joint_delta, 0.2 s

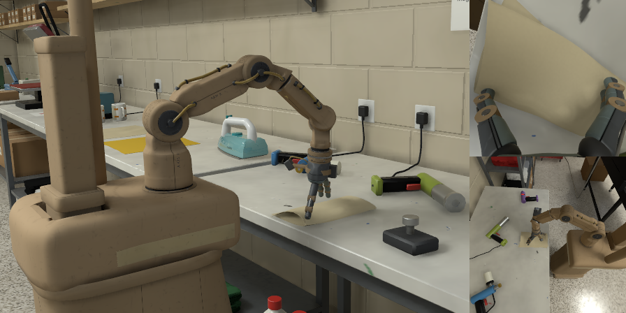R joints 11 59 75 -6 55 -67, 439 -47 18, 1 11 -99, 82 57 7, 106, tips 0 -81 111, 10 80 112, -10 80 112. Torso joints 535. Camera -464 -1129 445, 51 83 -20, 85 -53 -4

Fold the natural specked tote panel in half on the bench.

R500493502497507496500t500500500i500500500m500500500
